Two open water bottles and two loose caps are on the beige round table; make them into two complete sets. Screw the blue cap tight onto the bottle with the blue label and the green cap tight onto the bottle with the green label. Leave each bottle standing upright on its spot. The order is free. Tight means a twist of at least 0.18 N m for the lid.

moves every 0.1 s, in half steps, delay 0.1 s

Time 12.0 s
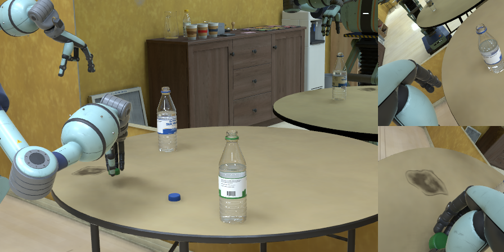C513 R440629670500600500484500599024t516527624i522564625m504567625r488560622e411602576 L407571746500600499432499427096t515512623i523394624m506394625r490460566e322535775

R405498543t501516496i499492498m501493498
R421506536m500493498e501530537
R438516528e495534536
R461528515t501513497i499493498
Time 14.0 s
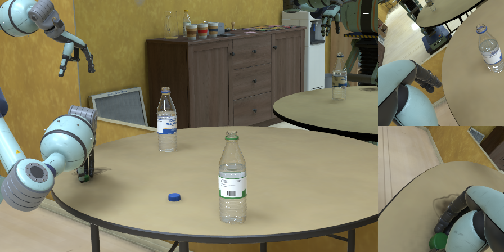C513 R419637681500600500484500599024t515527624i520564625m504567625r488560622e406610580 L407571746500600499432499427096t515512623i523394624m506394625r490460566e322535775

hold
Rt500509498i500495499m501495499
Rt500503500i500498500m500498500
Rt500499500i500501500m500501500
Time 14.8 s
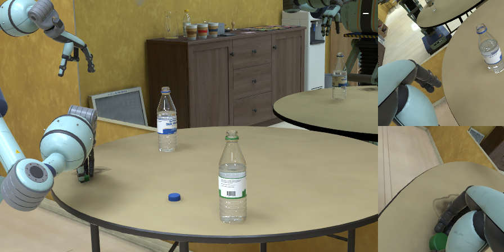C513 R419637681500600500484500599027t515525624i521566625m504569626r488561622e405610580 L406571746500600499432499427096t515512623i523394624m506394625r490460566e322535775

Rt500493500i500509500m500507500r500508500
Rt500492500i500510500m500508500r500509500
Rr500510500
Rr500509500
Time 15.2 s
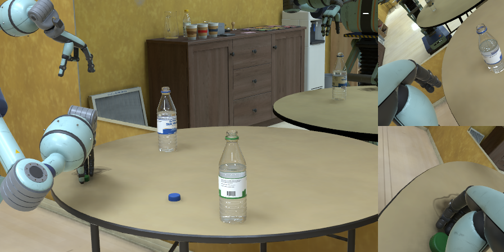C513 R419637681500600500484500599042t515518624i521575625m504576626r488570622e405610580 L406571746500600499432499427096t515512623i523394624m506394625r490460566e322535775

hold
Ri500501500
hold
hold
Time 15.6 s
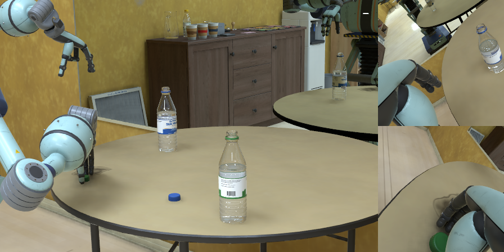C513 R419637681500600500484500599046t515516624i521577625m504577626r488577622e405610580 L406571746500600499432499427096t515512623i523394624m506394625r490460566e322535775

hold
R499470496t500497500i500503500m500503499r500504500 L502518476500514500500t500497501i500506501m500503500
R503442488504504501500t500493500i500507500m500507499r500507500 L507538452500530500500t500493501i500510501m500507500
R522426468509514504500t500490500i500510500m500509500r500510500 L513558431500546500500t500490501i501512501m500510500
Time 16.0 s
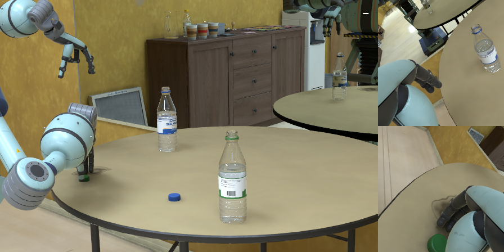C513 R419633681500600500484499599049t515515624i521579625m504579625r488579622e406610580 L407573744500600499427499431096t515511623i523398625m506396625r490460566e322536775

R542432446516526512500t500489500i500511500m500511500r500511500e480490471 L515564419500554500500t500490500i501511500m500511500
R563448429523538516500t500489500i500511500m500511500r500511500e443512464 L518570410500560500500t500490500i500510500m500511500
R574466415528546519500t500489500i500510500m500511500r500511500e417528470 L519572406500562500500t500490500i500510500m500511500
R580480406530550520500i500507500 L518574408500562498500t500489500i500505500m500511500
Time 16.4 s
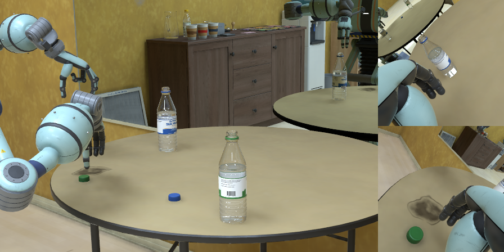C513 R429620670493599514506486599076t515501624i521593626m504593625r488593622e400608572 L411587727499600500407499464071t515498624i524413625m506409625r490460566e325545774

R583482403532552520500 L518576408500562500500t500495500i500504500m500505500
R585484403532554522500 L519578406500564500500t500495500i500504500m500505500e528556476
R583484403530552522500 L519574406498564500500t500496500m500504500e532548471
R583484403530552522500 L518574408498562500500t500498500i500501500m500501500
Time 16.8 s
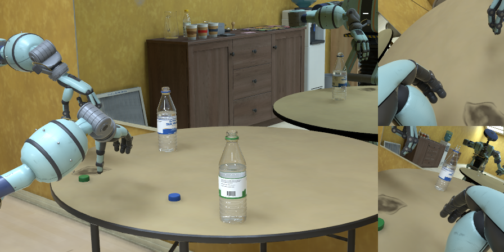C513 R446616651489591540544468584088t515496624i521598626m503598625r488599622e381614569 L415603708499600501400499509055t515489624i524419626m506418625r490460566e331555769

R583484405530552520500 L519570414498558500500t500490499i500505499m500505499r500499498
R580482406530552520500 L517562422498552500500t500498500i500501500m500501500r500499500
R580484406530552520500 L512554433500544498500t500495500i500503500m500504500r500500499
R581484404532552520500 L509544445500536498500t500503500i500498500m501499500r500500501
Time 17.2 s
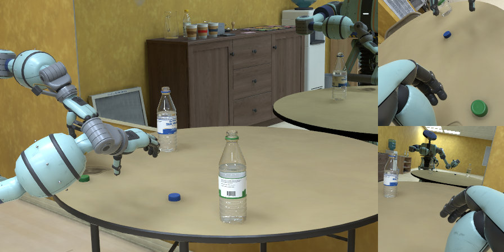C513 R463612632496578562575462553088t515496624i521598626m504598625r488599622e375617571 L419617691499600500412500548046t515483624i524422625m506422625r490459565e339564762

R578482406532552520500 L506532458500528500500
R578482406532552522500 L504516474498516500500t500503500i500498500m500498500r500500501
R578484408530552522500 L498506489
R580484408530554520500
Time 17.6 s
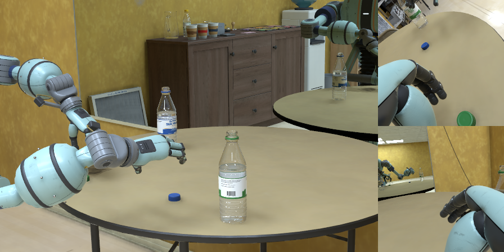C513 R480608613511563577593467513088t515496624i521598626m504598625r488599622e376619573 L420623683500600500421500562049t515485624i524421625m506421625r490459566e343568756

R577482410530554520500
R575482411530552520500
R572484415528550519500
R565484425525544516500
